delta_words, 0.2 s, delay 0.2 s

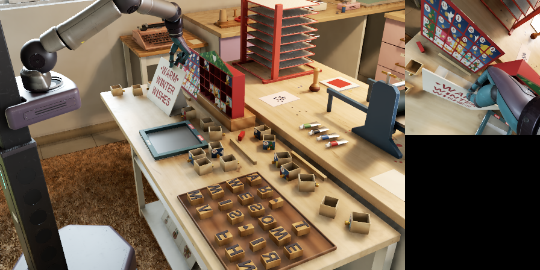R -144 612 1734, -44 88 -20, 80 48 37, 0, tips 15 37 124, 17 49 125, 7 44 69, -10 40 61, -20 39 55. Base. Camera 788, -1 49 87, 100 3 0

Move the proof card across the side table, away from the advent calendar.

R left 3 up 2 near 2 tipright 1 open 1t502518494i503486493m500500496r500501496l500500498 B500500500
